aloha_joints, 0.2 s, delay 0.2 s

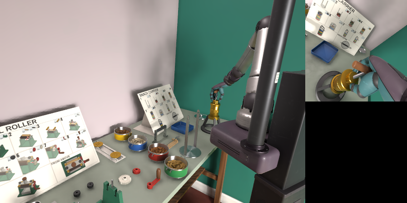R joints 51 27 17 106 43 34 -89, 490 -204 224, -1 1 -100, 95 32 0, 26, tips 13 26 124, 22 69 126, 4 65 124, -12 62 122, -28 64 109. Torso joints 755. Base. Camera -422 727 582, 86 -42 -30, -43 -90 2
[0.896, 0.477, 0.293, 1.843, 0.747, 0.597, -1.557, 0.27, 0.013, 0.026, 0.124, 0.022, 0.069, 0.126, 0.004, 0.065, 0.124, -0.012, 0.062, 0.122, -0.028, 0.064, 0.109, 0.755, 0.000, 0.000, 0.000]

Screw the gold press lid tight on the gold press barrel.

[0.496, 0.347, -0.027, 2.019, 0.714, 0.190, -0.868, 0.12, 0.019, 0.056, 0.113, 0.020, 0.049, 0.120, 0.005, 0.058, 0.122, -0.012, 0.062, 0.122, -0.028, 0.064, 0.109, 0.755, 0.000, 0.000, 0.000]
